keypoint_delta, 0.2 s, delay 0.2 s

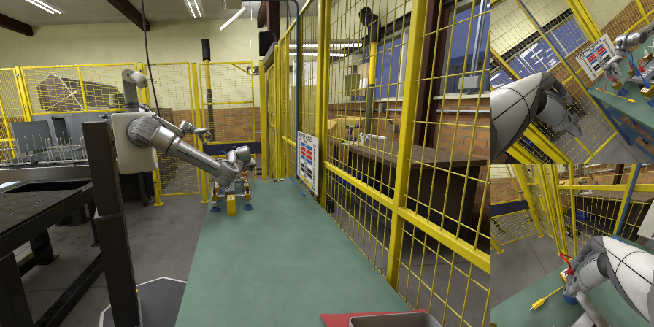R -23 418 1632, -39 79 47, 78 1 63, 1, tips 18 38 122, 19 61 124, 7 49 67, -11 46 60. L -291 254 1894, 47 88 -11, -85 48 21, 12, tips 16 -31 122, 18 -71 123, 7 -47 80, -11 -44 71. Base. Camera 1369, -1 22 98, 100 4 0

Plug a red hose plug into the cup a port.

R500510499503500503496500498t504521491i504480488m500500500r500499500 L500500500504498500497503502t500500500i500500500m500501500r500500499 B500500500
